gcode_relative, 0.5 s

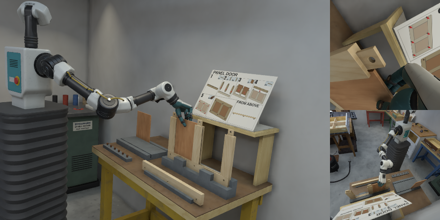R 468 -689 265, -10 -44 -89, 97 -25 1, 2, tips 15 37 125, 23 54 125, 6 54 125, -10 43 56, -22 42 51. Base. Camera -777 -1427 607, 80 57 -19, 59 -80 8

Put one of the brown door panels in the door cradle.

G91 G1 X1.3 Y2.3 Z4.4 A0.0 B0.0 C0.0 S28.6
M100 (thumb) -1.2 -19.4 2.1
M100 (index) 0.9 18.9 1.3
M100 (middle) 0.0 17.1 1.0
M100 (ring) 0.1 -4.2 4.1
M100 (little) 0.6 -2.0 5.1
